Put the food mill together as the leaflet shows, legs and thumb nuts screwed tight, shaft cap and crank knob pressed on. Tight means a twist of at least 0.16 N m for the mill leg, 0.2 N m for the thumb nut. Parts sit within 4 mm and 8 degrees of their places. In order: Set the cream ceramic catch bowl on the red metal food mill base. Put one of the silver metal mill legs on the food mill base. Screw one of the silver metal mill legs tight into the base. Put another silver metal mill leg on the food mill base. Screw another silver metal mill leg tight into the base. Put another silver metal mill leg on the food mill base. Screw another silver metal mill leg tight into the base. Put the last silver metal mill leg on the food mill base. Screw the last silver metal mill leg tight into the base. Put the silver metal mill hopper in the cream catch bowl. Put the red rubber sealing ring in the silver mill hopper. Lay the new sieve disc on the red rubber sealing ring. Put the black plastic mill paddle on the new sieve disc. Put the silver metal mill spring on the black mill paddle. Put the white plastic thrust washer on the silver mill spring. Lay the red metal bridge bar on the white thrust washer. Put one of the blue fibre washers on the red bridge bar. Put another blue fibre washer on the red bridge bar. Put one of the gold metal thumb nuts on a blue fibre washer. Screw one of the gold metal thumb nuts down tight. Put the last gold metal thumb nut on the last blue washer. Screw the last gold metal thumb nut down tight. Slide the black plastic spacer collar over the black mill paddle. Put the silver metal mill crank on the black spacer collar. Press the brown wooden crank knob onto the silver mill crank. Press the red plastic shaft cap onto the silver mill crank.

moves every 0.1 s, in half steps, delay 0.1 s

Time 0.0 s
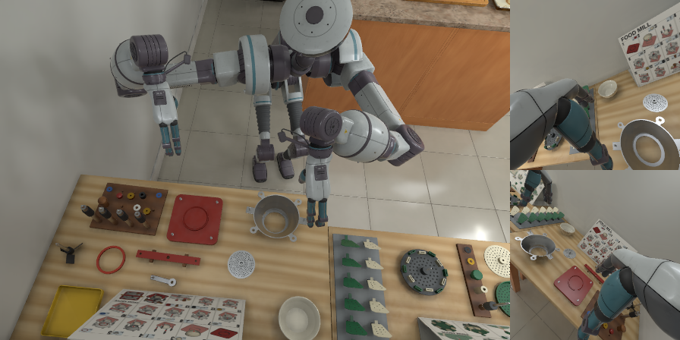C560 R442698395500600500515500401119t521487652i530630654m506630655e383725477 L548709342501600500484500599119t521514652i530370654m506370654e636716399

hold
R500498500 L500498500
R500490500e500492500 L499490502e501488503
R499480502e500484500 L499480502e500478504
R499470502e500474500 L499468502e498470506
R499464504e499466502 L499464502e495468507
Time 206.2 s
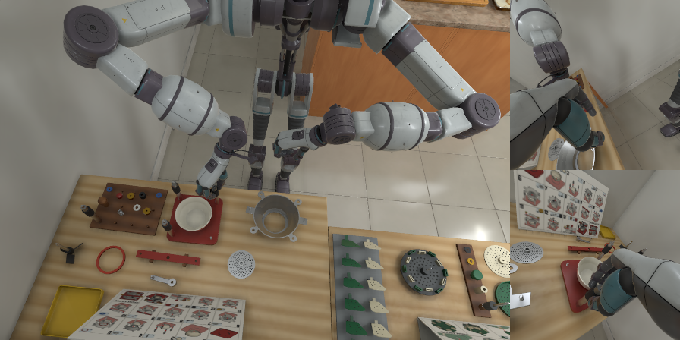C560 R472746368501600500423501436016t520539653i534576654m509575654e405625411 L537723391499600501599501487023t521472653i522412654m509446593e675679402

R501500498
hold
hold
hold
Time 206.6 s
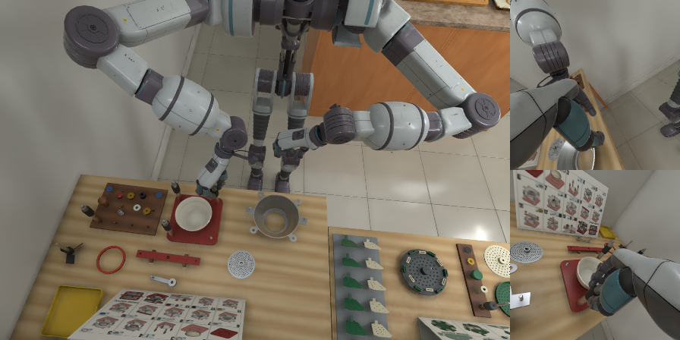C560 R472746368500600500423500436016t520539653i534577654m509575654e405625411 L537723391499600501599501487023t521472653i522412654m509446593e675679402

R501500496500502500500t503506498i499497499m500498499
R501500496500496500500t500501500i500499500m500499500
R501500496498458499500t500499500i500501500m500501500
R501500498498414499500
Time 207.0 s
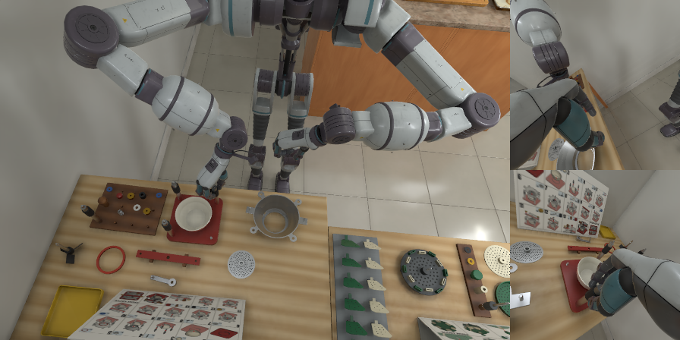C560 R472746367500600500429500429018t520538653i534577655m509576654e403625413 L537723390499600501599501487023t521472653i522412654m509446593e675679402

R497500501499386497500t500499500i500502500m500501500
R496498505499380497500m500501500
R495498502497384497500t500498500i500503500m500503500e446460590
R497498501498388495500i500502500m500504500
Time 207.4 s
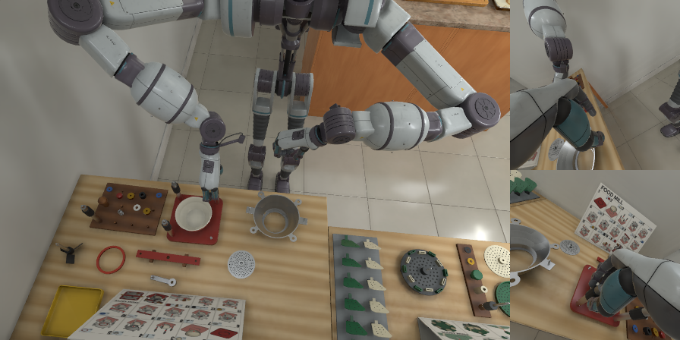C560 R471747368499600500500500400022t520536653i534579655m509578654e392618429 L537723391499600501599501487023t521472653i522412654m509446593e675679402

R498498499500390496500m500502500
R499496497500392496500m500501500
R499496497500390496500
R497498497500388496500t501500500
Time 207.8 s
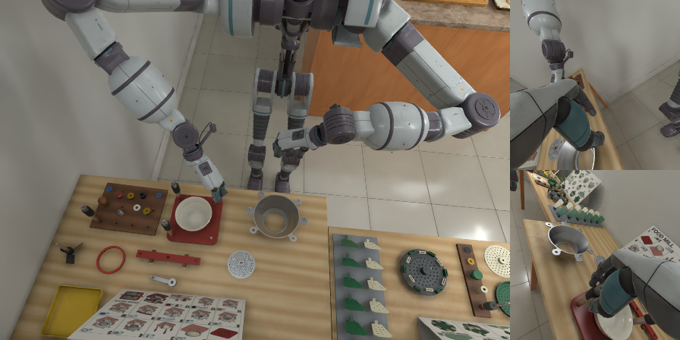C560 R471746368500600499569500427025t520535653i534581655m509581654e395606431 L537723391499600501599501487023t521472653i522412654m509446593e675679402

R497500497501410498500t501505500i500497500m500497500
R499500497503448499500i500495500m500495500
R500500500503504499500t501502500i500499500m501500500
R500500500503562499500t501505498i500498499m500499499
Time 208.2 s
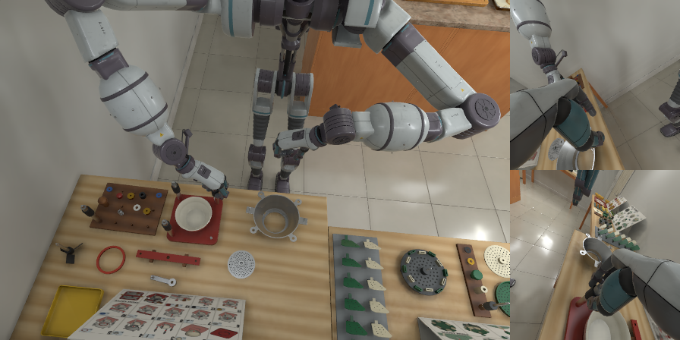C560 R471747367500600499591499458019t521538654i534578655m509577655e402602425 L538724390499600501599501487023t521472653i522412654m509446593e675679402

R499500502502598501500t501510497i499497499m500497498
R500500506501610503500t501514496i499495498m500495498e448548546
R502500505499610502500i499494498m500495498e463548524
R504500500499610502500t503511497i499492498
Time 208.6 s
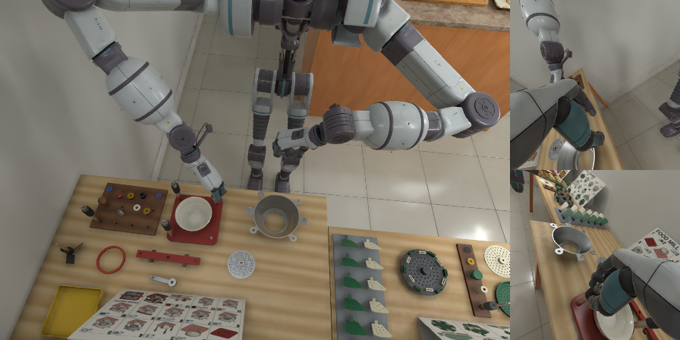C560 R471747368501600501542500409016t520541652i534579654m509577653e393609432 L537723391499600501599501487023t521472653i522412654m509446593e675679402

R505500498499610502500
R505498498499612502500e525552441
R505500498499616504500t504513497
R506500496500618504500
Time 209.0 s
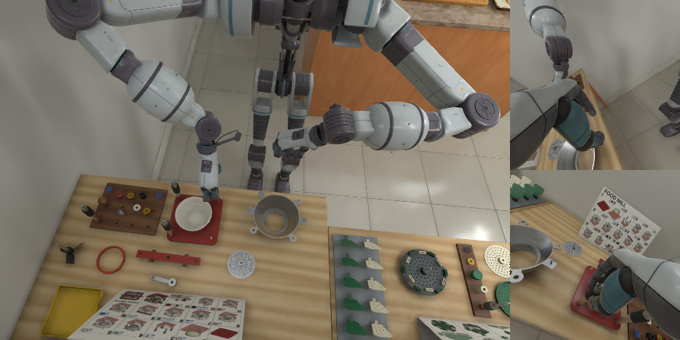C560 R471746368502600500467501406016t520540653i534577654m509575653e396620423 L537723391499600501599501487023t521472653i522412654m509446593e675679402

R507500494502612505500
R506500496500574504500
R504500495500532504500
hold
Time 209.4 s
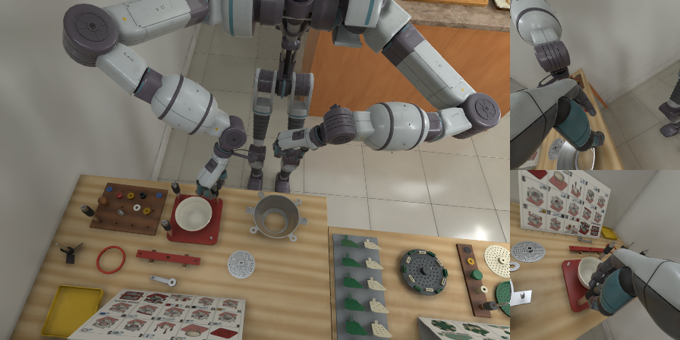C560 R472746368501600500423500436016t519540653i534577654m509576653e405625411 L537723390499600501599501487023t521472653i522412654m509446593e675679402

hold
hold
R501500498500500500500
hold
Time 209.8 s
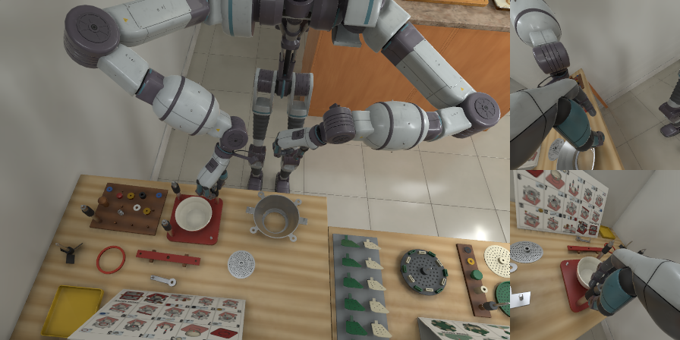C560 R472746368500600500423500436016t520540653i534577654m509576653e405625411 L537723391499600501599501487023t521472653i522412654m509446593e675679402

hold
R501500498
Rt503508498i499496499m500498499
R502500494500504500500t500501500i500499500m500499500
R500500494500488500500t500499500i500501500m500501500
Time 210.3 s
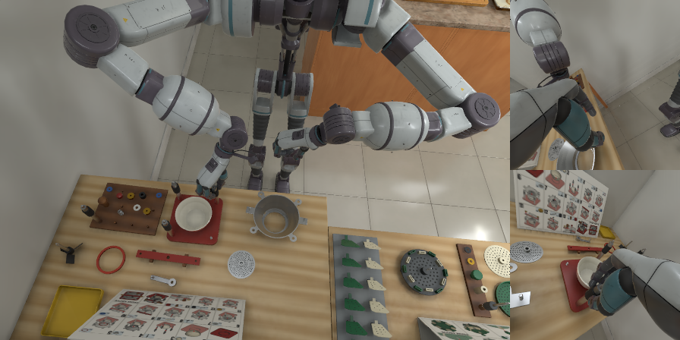C560 R472746368500600500423500437017t519539653i534578654m509576653e406625411 L537723391499600501599501487023t521472653i522412654m509446593e675679402

R500500496498448499500
R498500499499408497500t501500500i500502500m500501500
R497500503499390497500t501500500m500501500
R496498505499388497500t500499500i500502500m500503500e435470595
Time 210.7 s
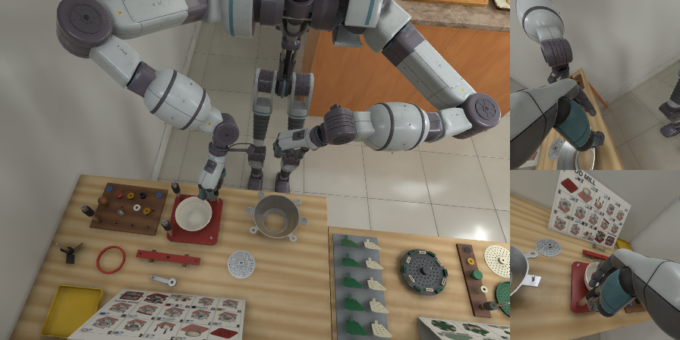C560 R472747367500600501463501407021t520536654i534579654m509578653e397620421 L537723390499600501599502487023t521472653i522412654m509446593e675679402

R497498503497388497500t500499499e453462583
R498498499498388495500m500501500
R498498499500388496500t501499500
R496498499500390496500m500501501
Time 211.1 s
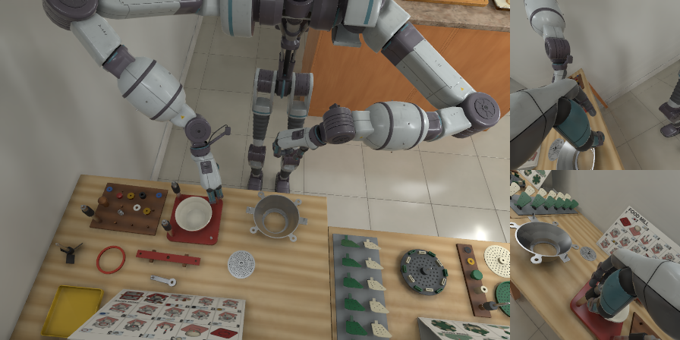C560 R471747368499600500539500408024t520536653i534580654m509580653e392611432 L537723391499600501599501487023t521472653i522412654m509446593e675679402

R496498499500390496500i500501500
R496500499501402496500t501502500i500498500m500500501
R498500499501438498500t501505500i500496500m500496500
R500500500503474499500m500495500
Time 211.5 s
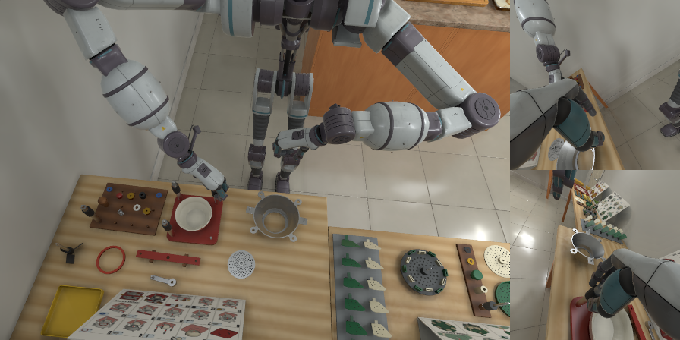C560 R471746367500600499586499449021t521537653i534579654m509579654e399603427 L537723390499600501599501487023t521472653i522412654m509446593e675679402

R499500502503494499500t500504500i500495500m500495500
Rt500502500i499499500m500500499
R500500500500500500500t501513496i499494498m500495497
Rt503523492i498489496m499490495
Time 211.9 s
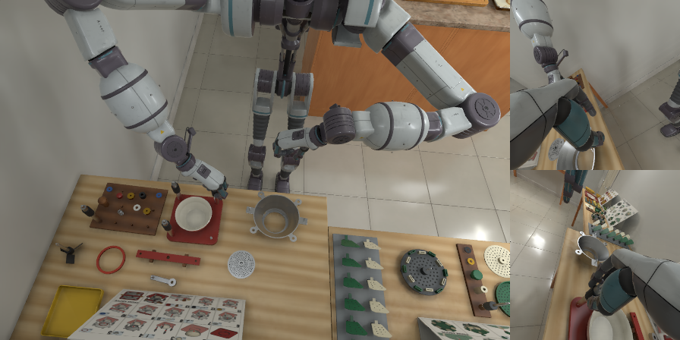C560 R471746368501600500587499451017t521539653i534578655m509577654e400602426 L537723391499600501599501487023t521472653i522412654m509446593e675679402

R500500500t503527490i498486495m499487495
R500498500500502500500t503527490i498485495m499487495
R500498500500508500500t503527490
R502498501500518500500
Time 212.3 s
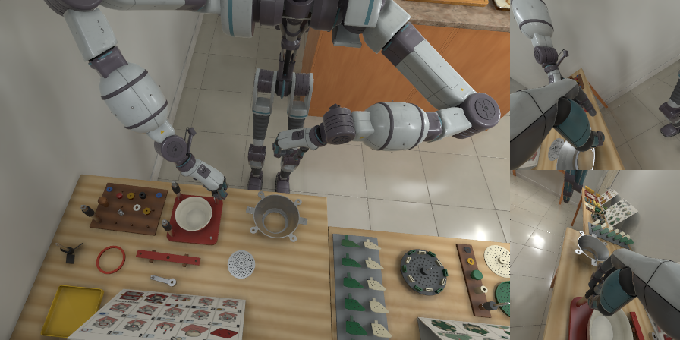C560 R471747368501600500586499449014t521541653i534576654m508575654e400603426 L537723391499600501599501487023t521472653i522412654m509446593e675679402

R502498501500528500500
R502498501500542500500
R500500500500558500500e469522529
R502500501502570501500
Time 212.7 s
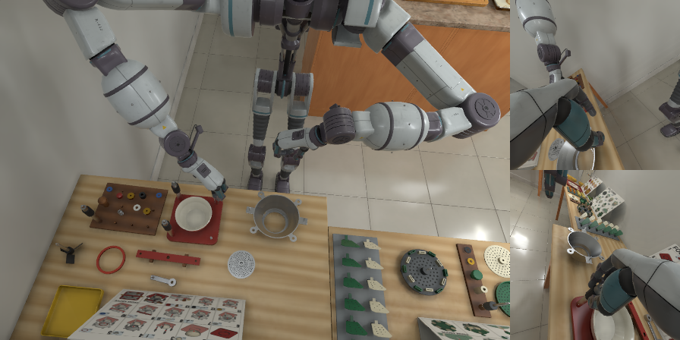C560 R471747368501600500569499428014t520541653i535576654m508575654e395605431 L537723391499600501599501487023t521472653i522412654m509446593e675679402

R502500501499574502500
R502500501499574502500
R500500500499572502500t508527490i497488496
R501500498501572503500
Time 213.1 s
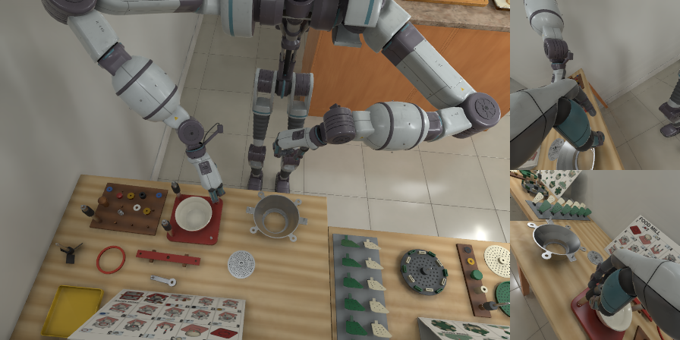C560 R472747368501600500525500403013t516541652i535574654m508576654e391614433 L537723391499600501599501487023t521472653i522412654m509446593e675679402

R501500498501572503500
R501500498499560502500t512527490
R499500497499542502500
R498500499499530502500
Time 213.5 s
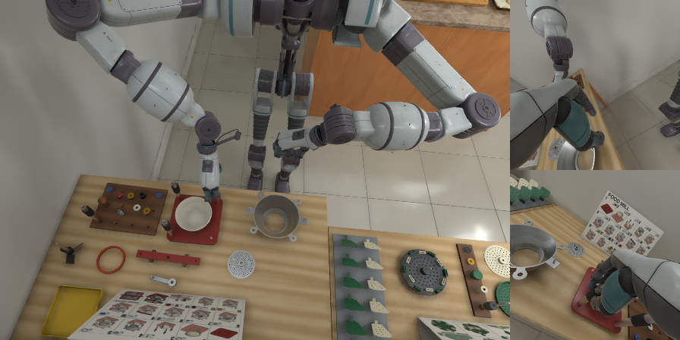C560 R472747368501600499485500401012t513542652i535572654m508577654e392620428 L538723390499600501599501487023t521472653i522412654m509446593e675679402

R499500502500496500500t517527490m499486494
hold
hold
Rt516527490i496487495
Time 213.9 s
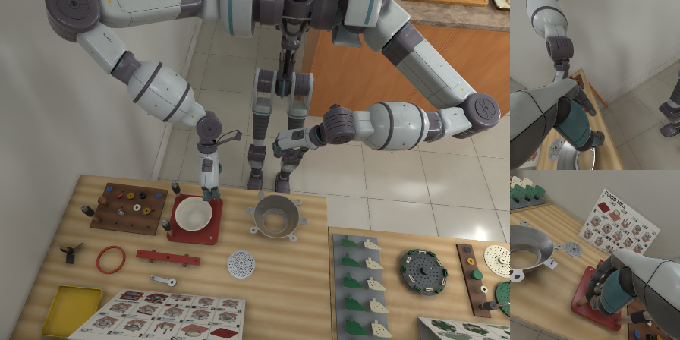C560 R472747368501600499487499401012t515542652i535574654m508576654e392620429 L537723391499600501599501487023t521472653i522412654m509446593e675679402

R501500498
Rt513520493i497490496m500490496
R501500498502504501500t505507499i499497499m500497499
R500498496503500503500t501500500i501500500m500501500
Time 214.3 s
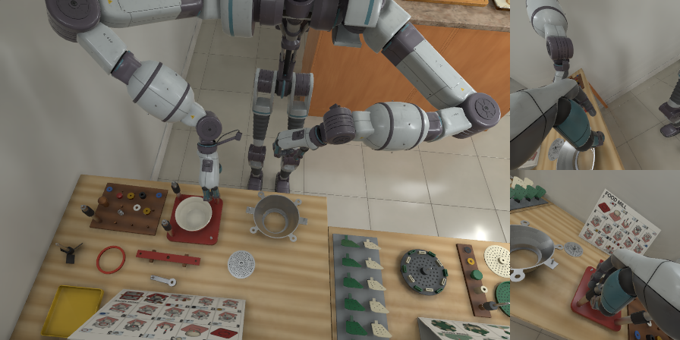C560 R472747368501600499487500401013t514542652i535575654m508576654e392620429 L537723391499600501599501487023t521472653i522412654m509446593e675679402

R500498496501472503500t501500500i500501500
R499498497500440500500t501500500i500501500m500501500
R497498501501420498500t501501499i500502500m500502500e491458535
R497498501501414498500t500500499i500503500m500504500
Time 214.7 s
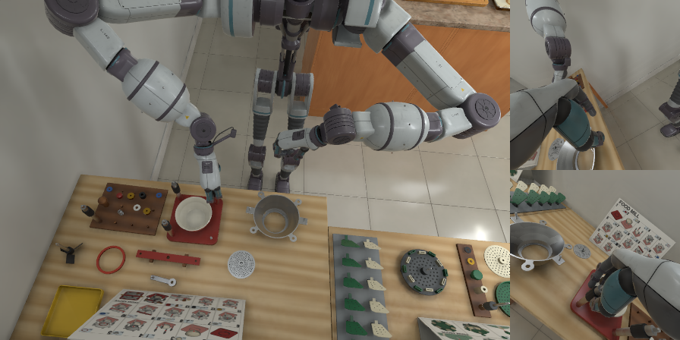C560 R472746368499600500520500402018t515538653i535576654m507577654e391615433 L537723391499600501599501487023t521472653i522412654m509446593e675679402

R498498499499412497500t500498499i500504500m500505500
R499500497501418496500t506499501i498499501m502500501
R499500497501444496500t506498501i498496500m502497500
R499500497501474498500i499495500m501496500
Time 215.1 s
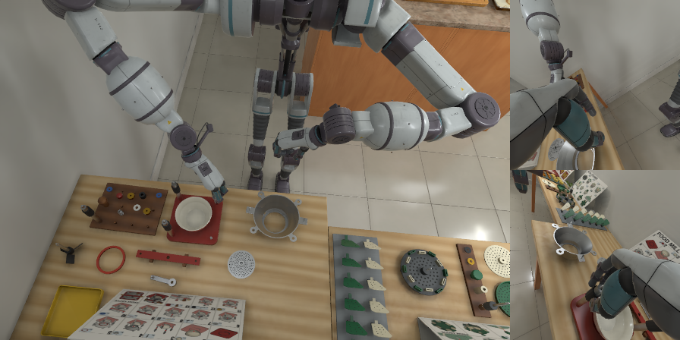C560 R471746367500600500567500426021t519536653i534577655m509579655e395606431 L537723390499600501599501487023t521472653i522412654m509446593e675679402

Rm500495500
Rt502507499i500498499m500498499
Rt502517495i498493497m499494497
Rt503521494i498490496m499493496
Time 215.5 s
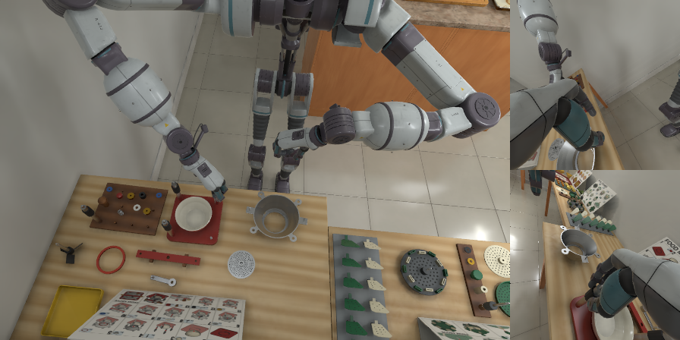C560 R471746368500600500569500427017t521538653i534576654m509576654e396606430 L537723391499600501599501487023t521472653i522412654m509446593e675679402

Rt503521493i498488496m499491496
R500498500t503520494m500492497
Ri498488496
R500498500500504500500
R502498501502510501500
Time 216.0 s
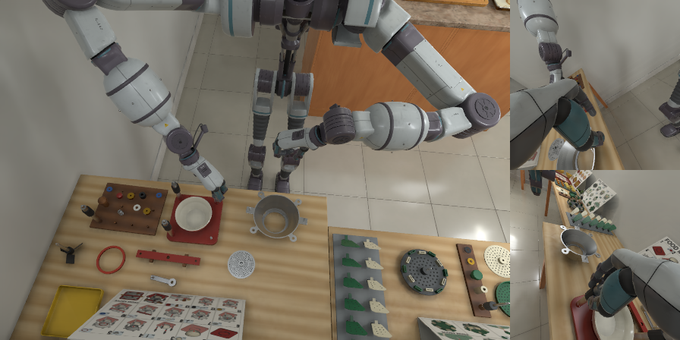C560 R471747368500600500568500427015t521539652i534576654m509575653e395606431 L537723391499600501599501487023t521472653i522412654m509446593e675679402

R502498501502520501500
R502500501500528500500
R501500503500536500500t504522493i498488496m499492496e482524514
R499500502499540502500
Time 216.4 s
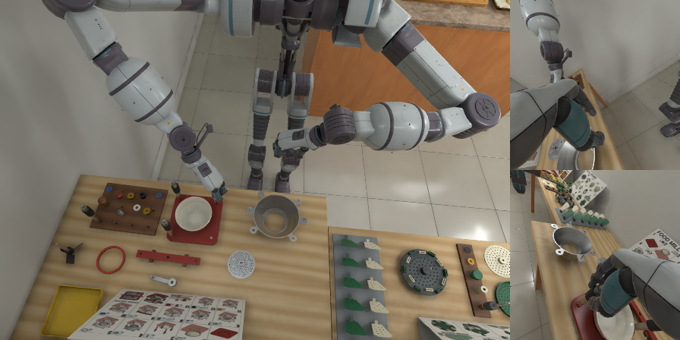C560 R471747368500600501554500416015t518540652i534575654m509576653e393609433 L537723391499600501599501487023t521472653i522412654m509446593e675679402

R500500500499544502500t507525491i497487495m499489495
R501498498499542502500t508528490i497486495m500487495
R500498500499532502500t510529489i496485495m500486494
R498498499499522502500t512529489
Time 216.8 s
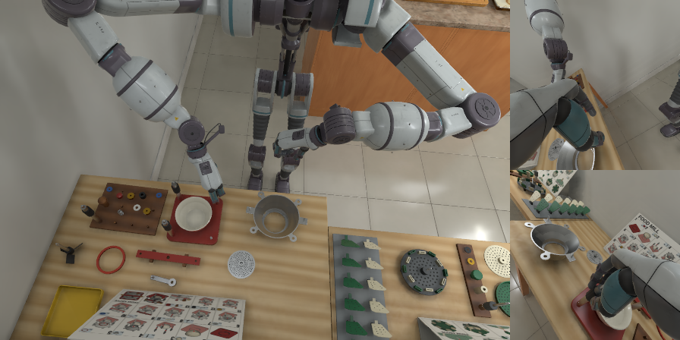C560 R472747368500600501530500405013t514541652i535573654m509576654e390614434 L537723391499600501599501487023t521472653i522412654m509446593e675679402

R500500500500500500500t514529489
hold
hold
hold
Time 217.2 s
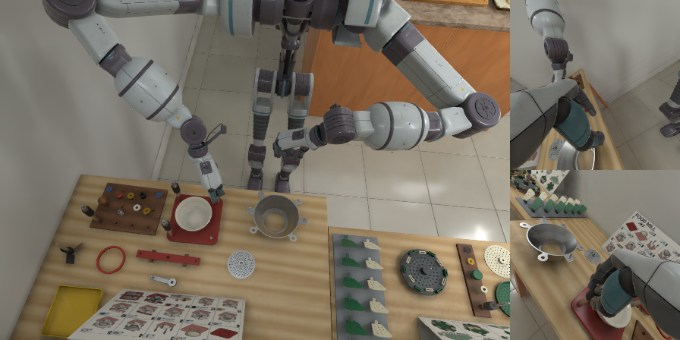C560 R472747368500600500530500405013t514541651i534573654m509576654e390615434 L537723391499600501599501487023t521472653i522412654m509446593e675679402

Rt516529489
Rt515527491i497487495m499486494
Rt508514497i498494498m499493498
Rt499500500i499500500m500499500
Rt500499500i500501500m500501500
Ri500501500
Rt501500500m500501500
Rt501499500i500501500m500502500
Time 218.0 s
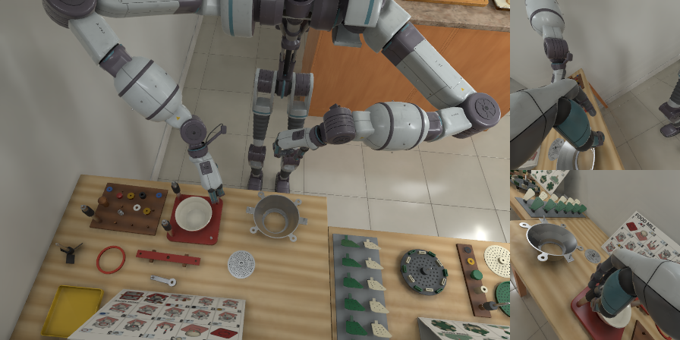C560 R472747368500600500530500405017t513538652i535575654m509578654e390614434 L537723391499600501599501487023t521472653i522412654m509446593e675679402

Rt502495500i500506500m501506500
Rt505493500i499509499m501509500
Rt506495501i499509500m500505501
Ri499504500m500501500
R500482500t503500501m500498500
